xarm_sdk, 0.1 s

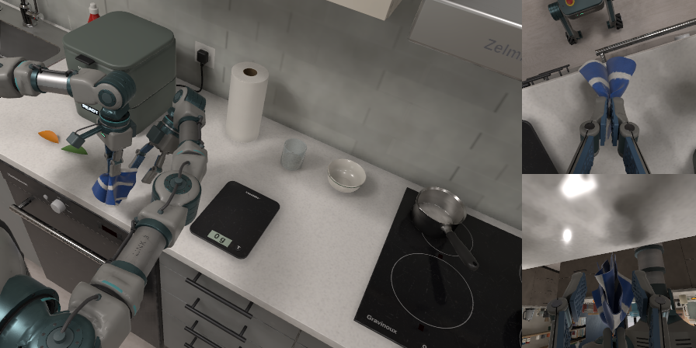R 512 26 91, -65 23 -73, -34 -94 1, 50. L 440 49 149, -13 5 -99, 34 94 0, 4. Base. Camera -93 -518 931, 66 24 -71, 46 -88 14
right.set_servo_cartesian([511.7, 26.3, 91.0, 179.4, 43.3, -20.2])
right.set_gripper_position(444)
left.set_servo_cartesian([440.3, 48.6, 149.1, -179.9, -8.0, 160.3])
left.set_gripper_position(33)
base.move(0.0, 0.0, 0.0)

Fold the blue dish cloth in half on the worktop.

right.set_servo_cartesian([511.9, 26.2, 91.1, 179.4, 43.2, -20.2])
left.set_gripper_position(56)
base.move(0.0, 0.2, 0.0)
